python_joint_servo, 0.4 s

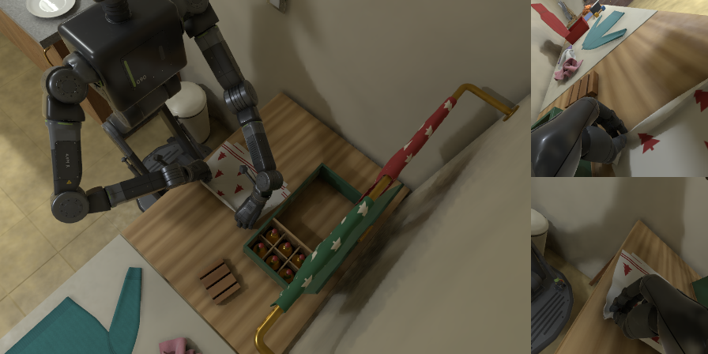R joints 38 42 -83 109 61 -42 -29, 265 -50 782, 0 1 -100, 0 100 1, 0, tips 15 48 121, 24 56 126, 4 57 125, -13 52 122, -28 54 110. L joints 48 -3 -47 38 67 -63 -72, 509 -50 781, 0 0 -100, -1 100 0, 0, tips 16 -47 121, 21 -58 126, 4 -55 124, -12 -52 122, -28 -55 109. Torso joints 381. Base. Camera 778 -359 2052, -23 35 -91, 74 67 7
right.servo_j([0.661, 0.724, -1.451, 1.906, 1.058, -0.740, -0.498])
right.gripper.move(0.000)
right.move_thumb(0.015, 0.048, 0.121)
right.move_index(0.024, 0.056, 0.126)
right.move_middle(0.004, 0.057, 0.125)
right.move_ring(-0.013, 0.052, 0.122)
right.move_little(-0.028, 0.054, 0.110)
left.servo_j([0.841, -0.054, -0.813, 0.656, 1.175, -1.096, -1.257])
left.gripper.move(0.000)
left.move_thumb(0.016, -0.047, 0.121)
left.move_index(0.021, -0.058, 0.126)
left.move_middle(0.004, -0.055, 0.124)
left.move_ring(-0.012, -0.052, 0.122)
left.move_little(-0.028, -0.055, 0.109)
torso.move(0.381)
base.move(0.000, 0.000, 0.000)

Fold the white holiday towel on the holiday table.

right.servo_j([0.660, 0.725, -1.451, 1.907, 1.056, -0.739, -0.497])
right.gripper.move(0.019)
right.move_thumb(0.015, 0.029, 0.125)
right.move_index(0.020, 0.063, 0.125)
right.move_middle(0.004, 0.062, 0.125)
right.move_ring(-0.012, 0.062, 0.122)
right.move_little(-0.027, 0.064, 0.110)
left.gripper.move(0.018)
left.move_thumb(0.015, -0.029, 0.124)
left.move_index(0.021, -0.063, 0.125)
left.move_middle(0.004, -0.062, 0.125)
left.move_ring(-0.012, -0.062, 0.122)
left.move_little(-0.028, -0.065, 0.109)
